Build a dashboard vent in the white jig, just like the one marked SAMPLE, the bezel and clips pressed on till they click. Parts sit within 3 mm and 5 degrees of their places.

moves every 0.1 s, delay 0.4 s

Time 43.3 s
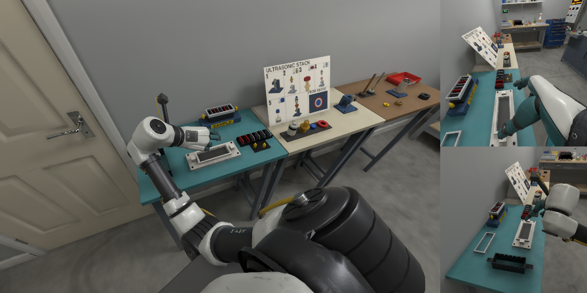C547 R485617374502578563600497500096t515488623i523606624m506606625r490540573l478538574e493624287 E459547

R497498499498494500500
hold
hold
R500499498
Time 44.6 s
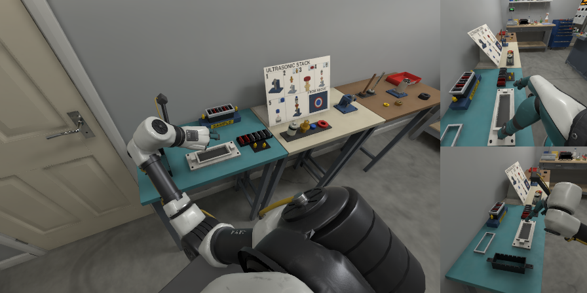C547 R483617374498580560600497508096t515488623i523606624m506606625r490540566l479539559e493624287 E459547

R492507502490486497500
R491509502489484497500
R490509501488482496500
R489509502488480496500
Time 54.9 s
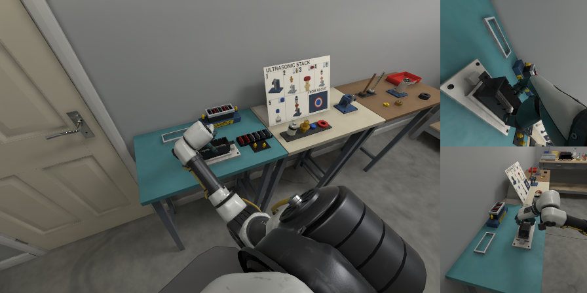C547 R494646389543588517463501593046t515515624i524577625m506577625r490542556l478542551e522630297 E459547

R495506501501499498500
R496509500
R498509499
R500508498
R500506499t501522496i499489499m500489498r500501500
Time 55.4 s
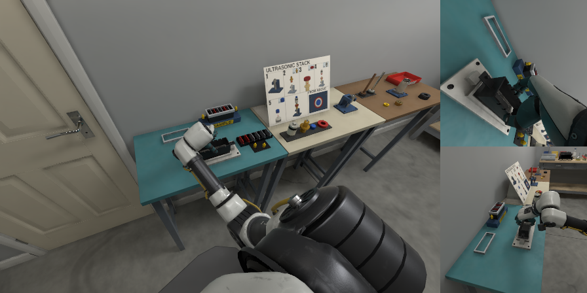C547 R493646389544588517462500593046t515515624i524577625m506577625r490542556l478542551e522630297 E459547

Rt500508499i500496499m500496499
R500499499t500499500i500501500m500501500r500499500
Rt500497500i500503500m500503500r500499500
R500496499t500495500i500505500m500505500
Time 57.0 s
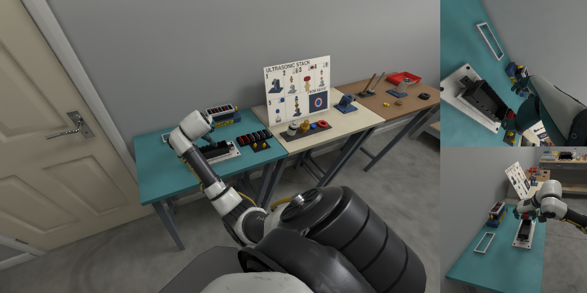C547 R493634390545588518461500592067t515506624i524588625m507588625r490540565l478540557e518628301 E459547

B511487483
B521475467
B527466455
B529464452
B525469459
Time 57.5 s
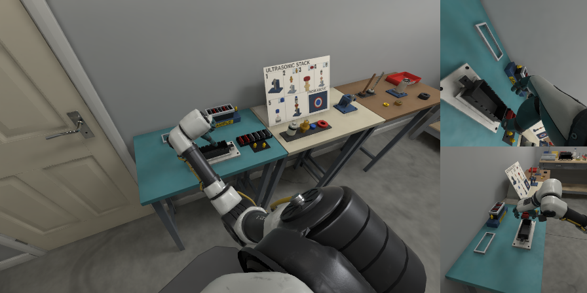C547 R493633390545587518462500592067t515506624i524588625m507588625r490540566l479540559e518628302 E459547

B517480474
hold
hold
hold
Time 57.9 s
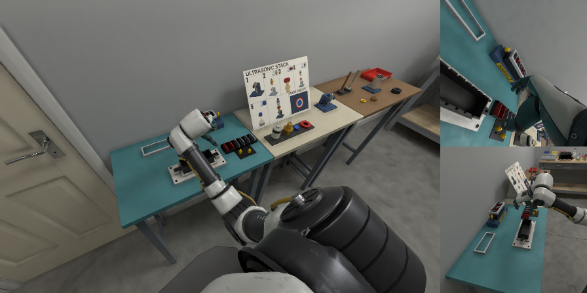C547 R493634390545588518462501592067t515506624i524588625m507588625r490540566l479540559e519628302 E459547

hold
hold
hold
hold
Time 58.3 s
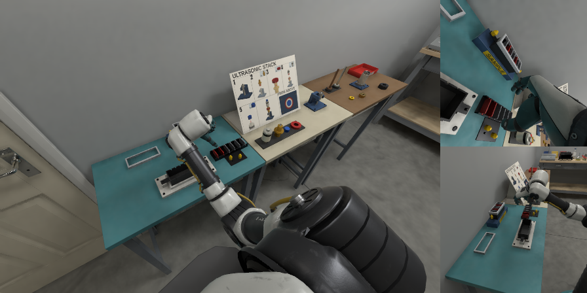C547 R492633388545588518462500592067t515506624i524588625m507588625r490540566l479540559e517628298 E459547

hold
hold
hold
hold
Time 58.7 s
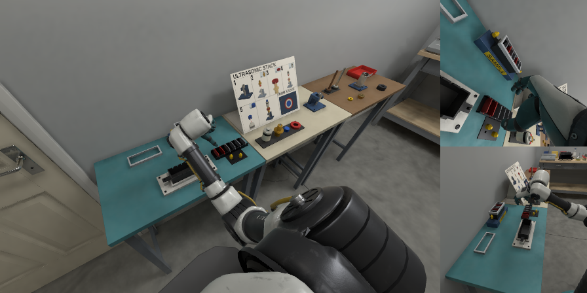C547 R493634390545588518462501592067t515506624i524588625m507588625r490540566l479540559e518628301 E459547

R504499501500492500500
R509500502500484500500t500506500i500493500m500494500
R512501502500479500500t500512500i500487500m500488500
R512501502500478501500t500512500i500488500m500488500
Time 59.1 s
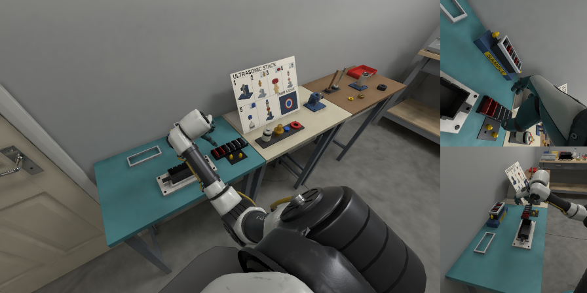C547 R493633390545587518462500592067t515506624i524588625m507588625r490540566l479540559e518628301 E459547

R511501502500478501500t500511500i500488500m500488500
R510501503500479500500t500510500i500488500m500488500
R510502503499479500500t500509500i500488500m500488500
R510502503499479501500t500510500i500489500m500489500
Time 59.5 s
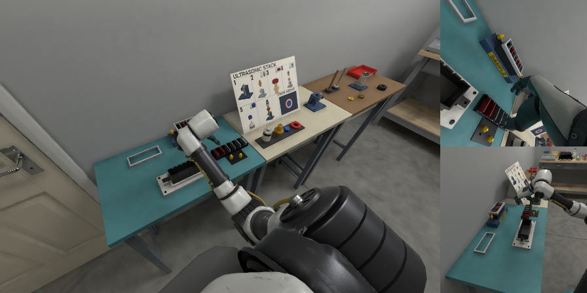C547 R495634391542587525447501585056t515511624i524582625m507582625r490540566l479540559e527629302 E459547

R511503502499478501500t500510500i500495500m500495500
R511503502500478501500t500500499i499499500m500499500
R511503503500479501500t501507498i499495499m499495498r500500499
R510503503500479501500t500503500i500498500m500498500r500499500
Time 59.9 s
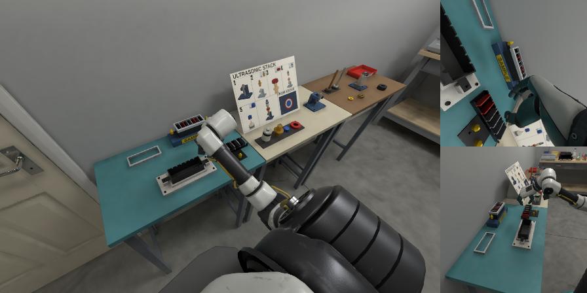C547 R499635393532588536424501565028t515524625i524566625m507567625r490540566l479540559e546626305 E459547

R509504504499479500500t501510498i499495499m500495499r500500499l500500499
R509505504499478500500t501518494i499492497m500493497r500500497l500500497
R509506504499479501500t500498500i500501500m500501500r500501500l500499501
R509507503500479501500t499494502r500500501l500500501
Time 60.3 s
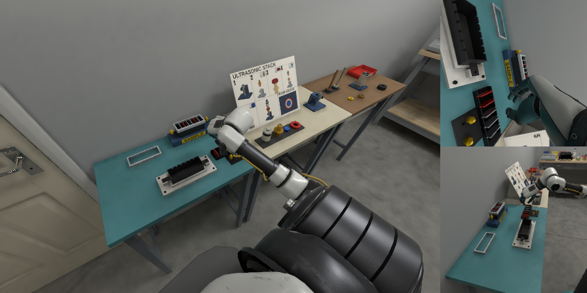C547 R503637394520588543409501540016t515530624i523561625m507561625r490540566l479540559e568615310 E459547

R509508503500479500500
R508508503499479500500m500502501l500500501
R506508502499478500500t500499501
R504508502499478501500
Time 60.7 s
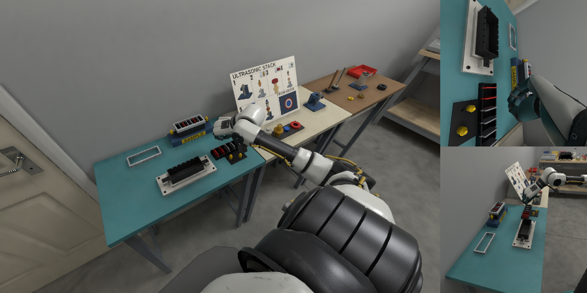C547 R506640396507588546401501512000t516543621i523554624m506555623r490540564l479539557e581600315 E459547

R503509501499478501500
R502510500499479500500
R502512500500480500500
R501513499500483500500
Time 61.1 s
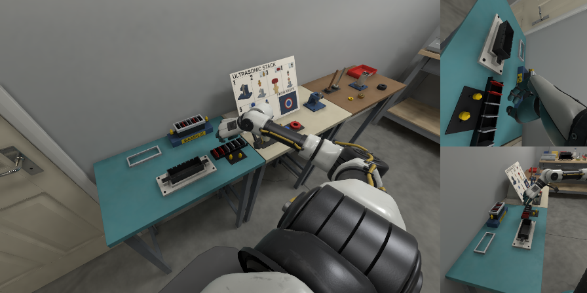C547 R509644398492589546402501480010t515534624i523559625m506560625r490540566l478539560e583592320 E459547

R500509499500489500500
hold
hold
hold
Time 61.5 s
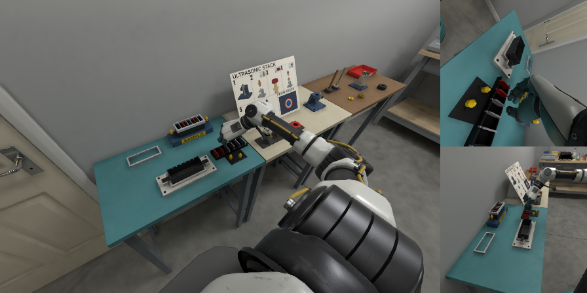C547 R510649398479589541411500454010t515534625i523559625m506560625r490540566l478539560e576598322 E459547

R499505498
R499512497t500506500i500496500m500495500
R500514498
R500510499t500506500i500496500m500495500
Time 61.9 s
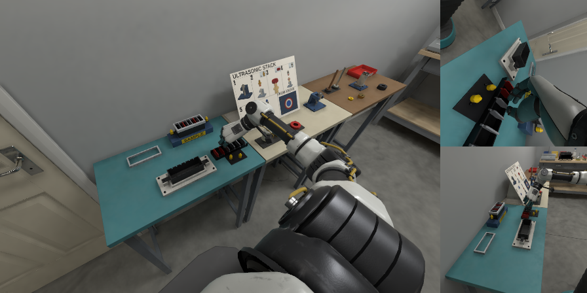C547 R510651398476589540415500448010t515534625i523559625m506560625r490540566l478539560e574599322 E459547

R499505499t500505500i500496500m500495500
Rt500501500i500496500m500498500
Rt500503499
R500497499t501508497i499499499m499498498r500500499l501500499
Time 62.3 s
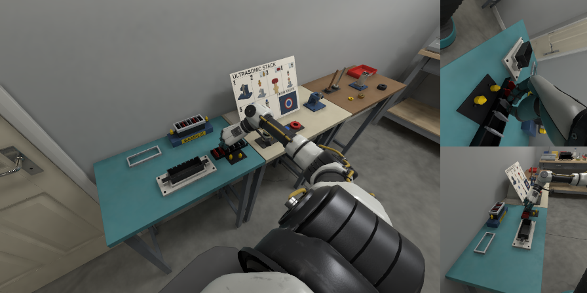C547 R510655398476589540414500448003t515538625i524556625m506556625r490540566l478539560e572601322 E459547

R500491499t502514495i499497498m499495497r500500497l501500497
R499483498t502516494i499495497m499493496
R495474495t502514495r500500497
R490470490r500500497l501501497
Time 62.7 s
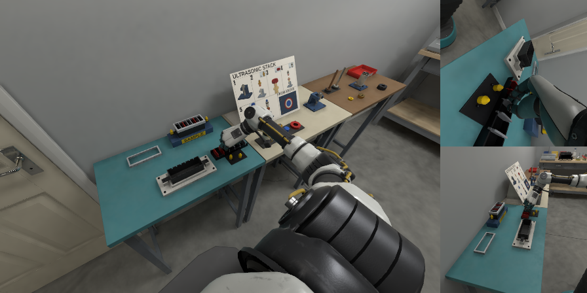C547 R510656398476589540414500448000t515540625i524553626m507554626r490540566l478539560e572602321 E459547

R479472481500499500500
R468477472r500500497
R462483466r500500497l500500498
R459487465500499500500
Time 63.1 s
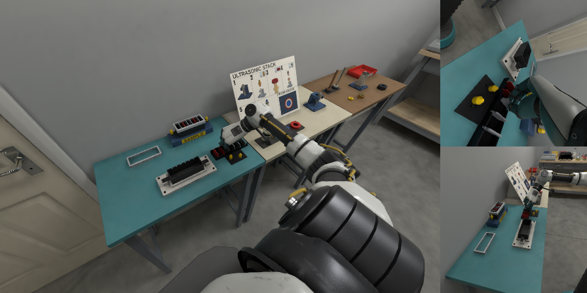C547 R509650397476589540414500448000t515541624i524554625m506554625r490540563l479539557e576597322 E459547

R459490464500499501500r500501497l500500498
R459492465500499501500
R461495466500499501500
R464499469t501514495m500493497r500501499l500501499
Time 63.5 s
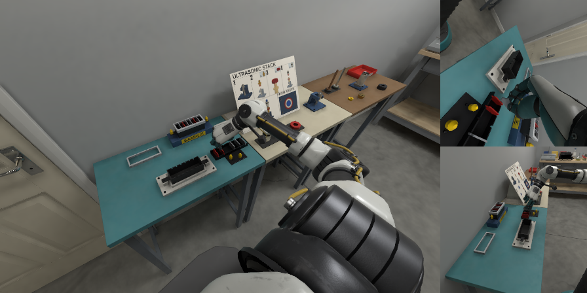C547 R497642386476589540415501447000t515541624i524554625m506554625r490540559l479540554e576600320 E459547

R475508478
R487515489500499500500
R497513496i498493497r499501499l500501499
hold
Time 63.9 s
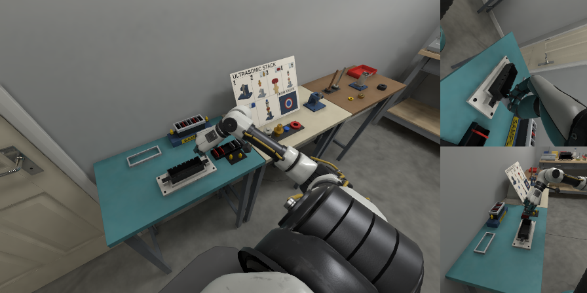C547 R482639373475588539416500446000t515541624i524554625m506554625r490541557l479540552e566613314 E459547

hold
hold
hold
hold
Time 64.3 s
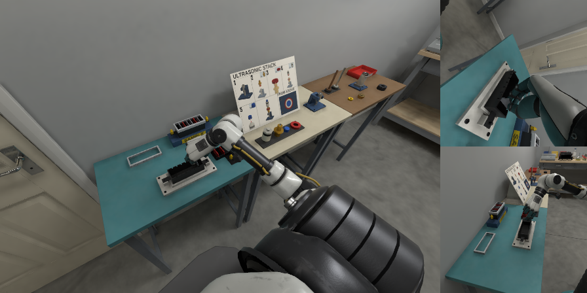C547 R477644369474588539416500446000t515541624i524554625m506554625r490542556l478541551e562618310 E459547

hold
R498498501
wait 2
R499499499
hold
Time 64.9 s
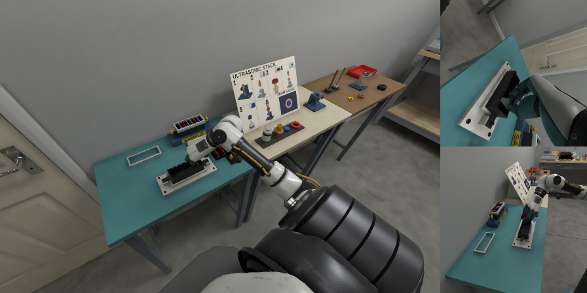C547 R477644369474588539416499445000t515541624i524554625m506554625r490542556l478542551e562618310 E459547

hold
R501500498502499501500
R501501497504499502500
R501503498504499502500
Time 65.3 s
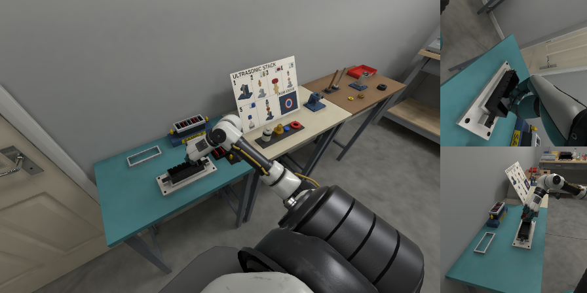C547 R477644369474588539416499445000t515541624i524554625m506554625r490542556l478542551e561618310 E459547

R500504499
R500504500
R499503499
hold
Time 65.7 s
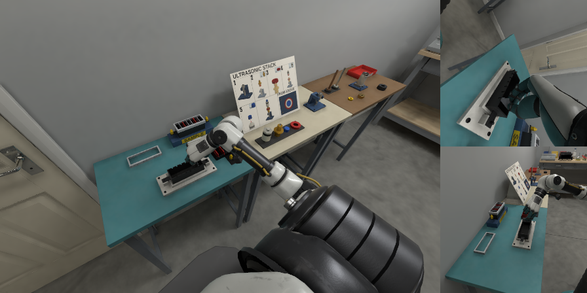C547 R477644369473587541417500445000t515541624i524554625m506554625r490542556l478542551e563618310 E459547

R499500499
hold
hold
hold
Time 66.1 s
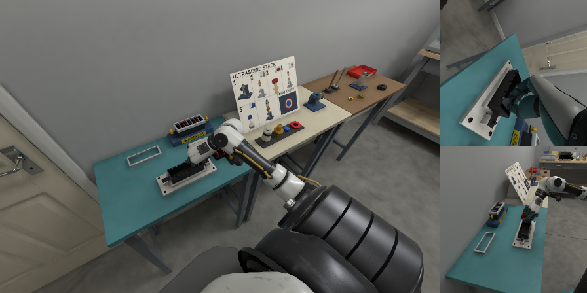C547 R477646369472586542417500444000t515541624i524554625m506554625r490542556l478542551e563619308 E459547

Rt500507498i499497499m500496498
R498498498t500501500i500499500m500499500
Rt500498500i500502500m500502500
R498498498t500496500i500504500m500505500
R499499498t500496500i500505500m500505500
R499498497t500497500i500503500
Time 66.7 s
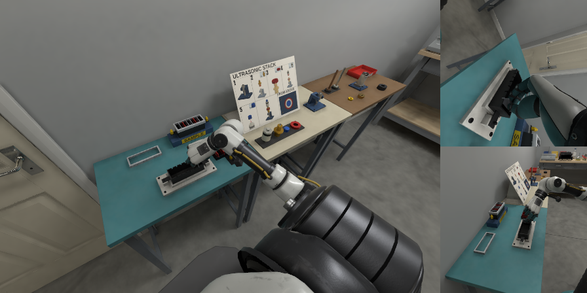C547 R477647369472586542417500444000t515541625i524554625m506554625r490542556l478542551e563619308 E459547

R500497496t500497500r500499502l500499502
R501494495r500499503l500499503
R501488496m500500499r500498507l501497504
R502481500r500499506l501499505
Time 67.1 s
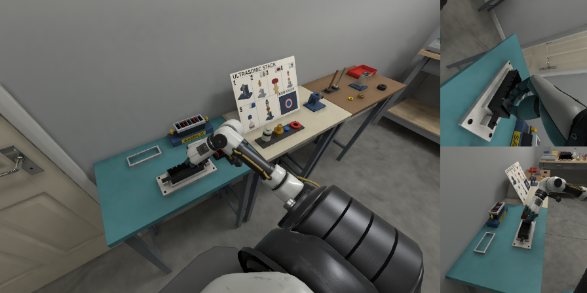C547 R477647368472586542417500444007t515536625i524559625m507559626r490542556l478542551e563619308 E459547

R511482512499500499500
R521488524498501499500r500500502l500500503
R529497533498502499500r500500502l500499502
R531503536498502499500r500500502l500500502
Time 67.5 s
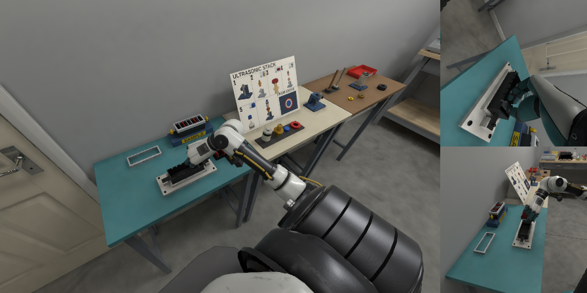C547 R477645367472586542417500444010t515534625i524559625m507560626r490541559l478540554e564618308 E459547

R531509537498502498500r500500502
R529514534498502498500l501500501
R521520525
R513523514499501499500
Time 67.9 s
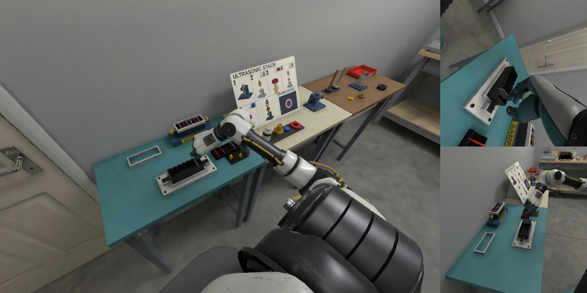C547 R485640375473587541416500445010t515534625i524559625m507560625r490540564l478539558e572608316 E459547

R505516505
hold
hold
hold
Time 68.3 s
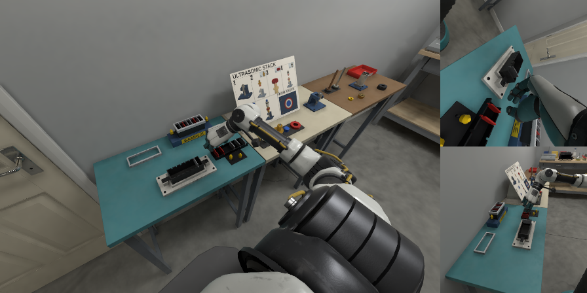C547 R496647389476589539415500447010t515534625i524559625m507560625r490540566l479539560e571605319 E459547

hold
R499507499500500499500
R499514499t500507499i500496500m500496500
R499516499
R499511499m500496500
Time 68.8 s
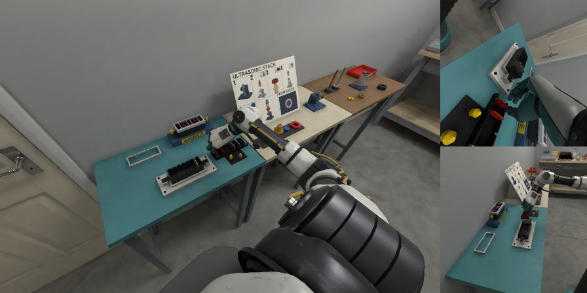C547 R497650390476589539415500448010t515534625i524559625m507560625r490540566l479539560e570605319 E459547

R499505499t500504500i500496500m500495500
Rt500499500i500501500m499500500
Rt501504498i499499499m499498499r500500499
R500497499t502510496i499497499m499497498r500500497l500500498
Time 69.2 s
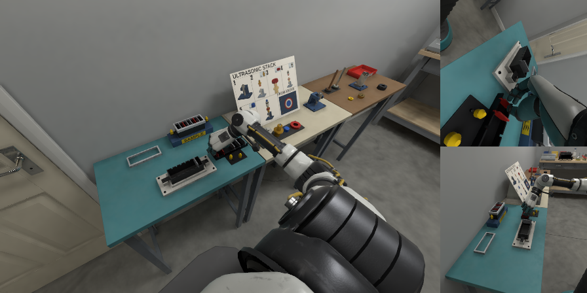C547 R497656390477589538415500448001t515540624i524556625m507556625r490540566l479539560e567609318 E459547

R500490499t502514495i498494498m500494497
R499480499r500500497l501500497
R497468496r500500497
R493459492500499500500i499494498l501501497
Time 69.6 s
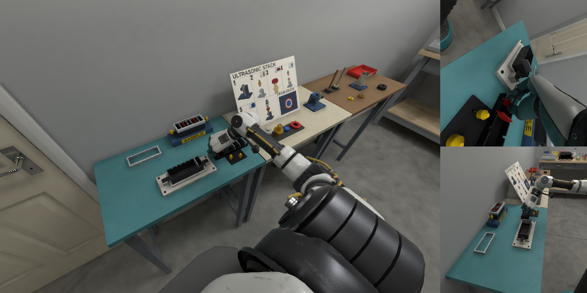C547 R497657390477589539415501448001t515540624i524555625m506556625r490540566l479539559e567609318 E459547

R482459482r500500497
R471465472500499500500r500500497l500500498
R462476463500499501500l500500498
R459486460500498501500t501511496r500501497l500500498
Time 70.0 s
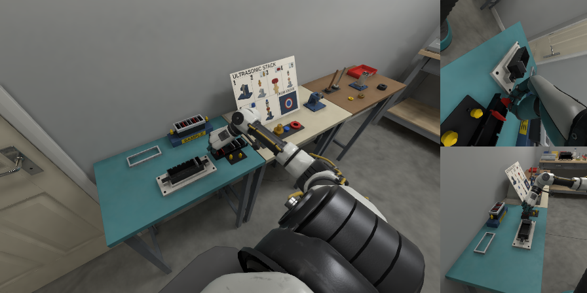C547 R497650389477589539415501448000t515542623i523555625m506555625r490540562l479539557e570606319 E459547

R459499460
R463509465
R475519477r500501499l500501499
R488523488
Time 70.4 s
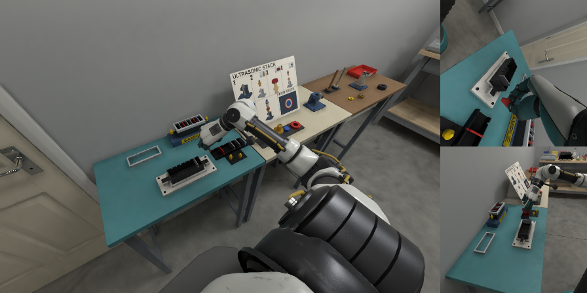C547 R487637380476589538415501447000t515542623i523555625m506555625r490540559l479540554e570605319 E459547

R497517497501499500500
Rr499501499l500501499
hold
hold
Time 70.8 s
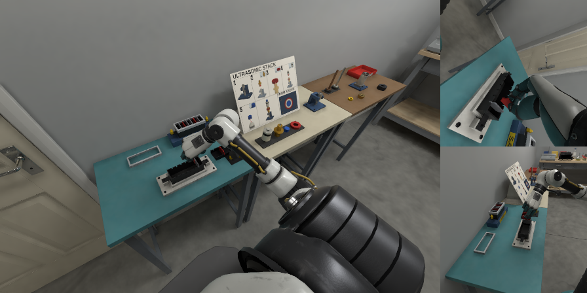C547 R474641367475589538416500446000t515542623i523555625m506555625r490541557l479540552e556621309 E459547

hold
R499499498498501500500
R500500499496501499500
R500502499
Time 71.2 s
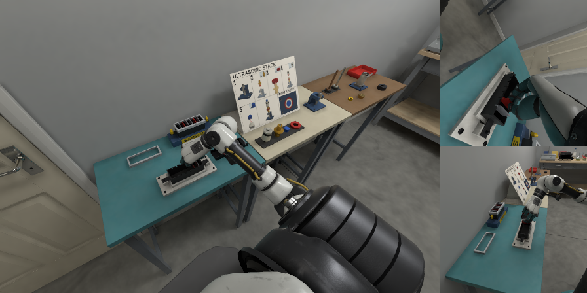C547 R473644366475589539417500445000t515542623i523555625m506555625r490542556l478542551e555622308 E459547

R500503500
R499504499
R499503499
hold
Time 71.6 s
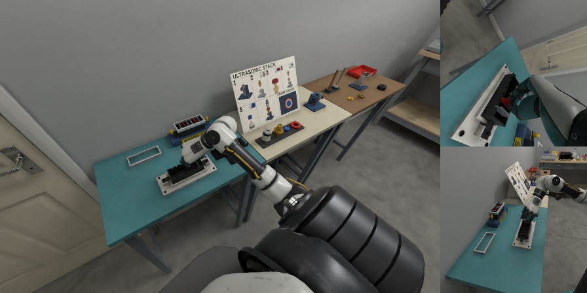C547 R473645366476590536416499446000t515542623i523555625m506555625r490542556l478542551e554622309 E459547

hold
hold
Rt500505498i500497499m500497499r500501500
R499499498t500499500i500499500m500499500r500500499
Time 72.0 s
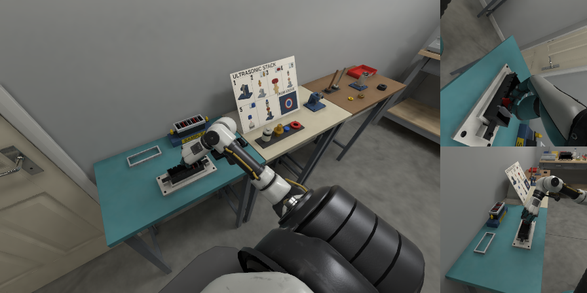C547 R473646366476590536416499446000t515541623i523555625m506555625r490542556l478542551e554622308 E459547

R498499498t500498500i500502500m500502500r500499500
R498499498t500497500i500504500m500504500r500499500
R499498498i500504500
R499498497m500502500r500501500
R500497496
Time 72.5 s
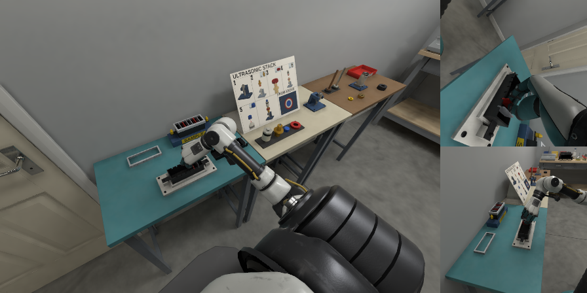C547 R473647366476590536416499446000t514540624i524555625m507555625r490542556l478542551e554623308 E459547

R501494495
R502485496
R504478500
R515478512t500499500r500498502l500499501
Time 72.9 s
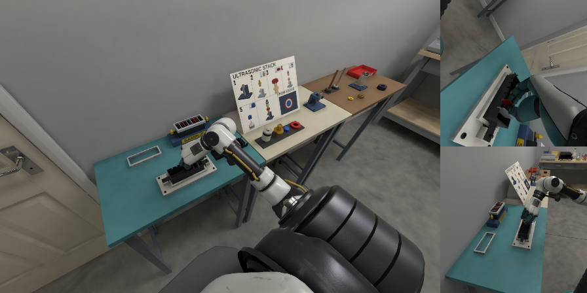C547 R473646366476590536416499446007t514537624i523559625m507559625r490541556l478542551e554623308 E459547

R528483524501501501500t501498500r500499506l501498505
R538491533r500499505l500499504
R542496535l500499503
R543500536501500500500t500499500m500501500r500500502l500500502
